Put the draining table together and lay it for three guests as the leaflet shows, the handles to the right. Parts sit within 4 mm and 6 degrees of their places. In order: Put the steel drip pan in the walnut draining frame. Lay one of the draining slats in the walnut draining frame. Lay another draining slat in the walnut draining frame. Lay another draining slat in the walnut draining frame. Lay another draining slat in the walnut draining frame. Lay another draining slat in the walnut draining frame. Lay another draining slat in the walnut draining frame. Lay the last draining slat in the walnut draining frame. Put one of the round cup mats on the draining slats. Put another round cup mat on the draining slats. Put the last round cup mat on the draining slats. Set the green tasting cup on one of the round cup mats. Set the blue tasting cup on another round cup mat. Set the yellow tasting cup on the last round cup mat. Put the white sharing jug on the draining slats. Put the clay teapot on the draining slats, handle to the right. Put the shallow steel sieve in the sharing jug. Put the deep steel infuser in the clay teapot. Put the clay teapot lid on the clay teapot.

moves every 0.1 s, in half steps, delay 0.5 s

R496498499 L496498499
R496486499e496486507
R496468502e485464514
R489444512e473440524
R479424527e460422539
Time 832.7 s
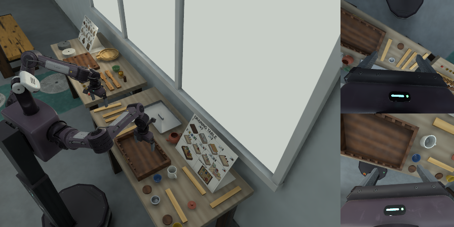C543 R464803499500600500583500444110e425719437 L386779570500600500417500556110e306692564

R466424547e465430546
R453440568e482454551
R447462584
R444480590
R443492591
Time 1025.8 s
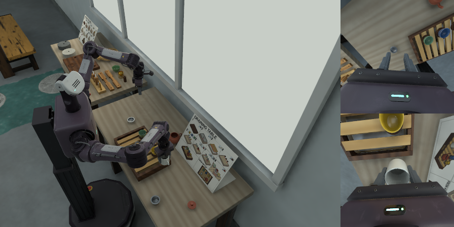C543 R493832495500600500584500554056e463738431 L448785606500600500502500400037e375709618

R402502568e503502578
R401504570
R401508570
R403514567
R414520560501502501500
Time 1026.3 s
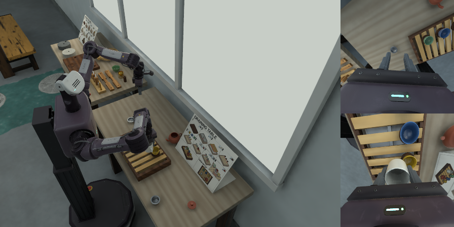C543 R464825516501600500585500553056e464729445 L448785606500600500502500400037e375709618

R429526550
R452528533
R471526517e488510535
R486520506e494508519
R494512500
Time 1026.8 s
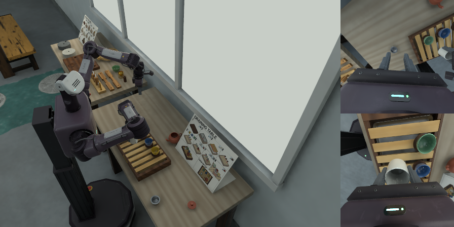C543 R440827534501600499585500553056e463732469 L448785606500600500502500400037e375709618

hold
hold
hold
hold
hold
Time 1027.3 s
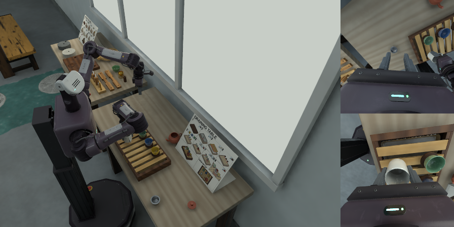C543 R428835543500600500585500553056e460737483 L448785606500600500502500400037e375709618

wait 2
R501510496
R501520496
R500524497
R499520499
R499514499
R499508499
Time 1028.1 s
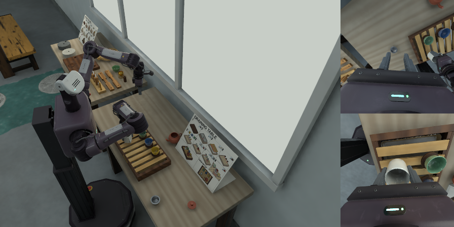C543 R428836543500600500585500553056e460737483 L448785606500600500502500400037e375709618

hold
hold
R498498496
hold
hold
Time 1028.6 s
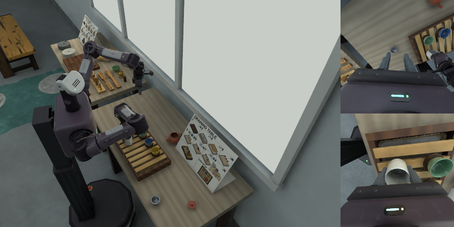C543 R428841543500600500585500553056e460741484 L448785606500600500502500400037e375709618

hold
R499500499
R499504499500500500517
hold
R499500499
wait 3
R501478496 L515502484500500497500
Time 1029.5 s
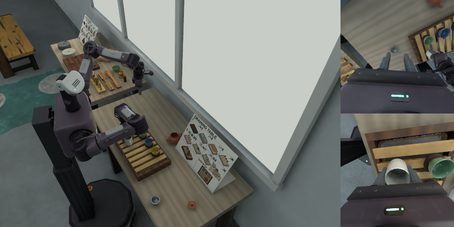C543 R428842542500600500585500553056e460741484 L448785606500600500502500400037e375709618

R505452488 L535508470501500493500
R517428475e503450463 L558520453501500490500
R529414461e498420445 L577530437501500487540
R541412445e498424426 L585538431500500484540
R550418435e502444411 L586542430500500484540
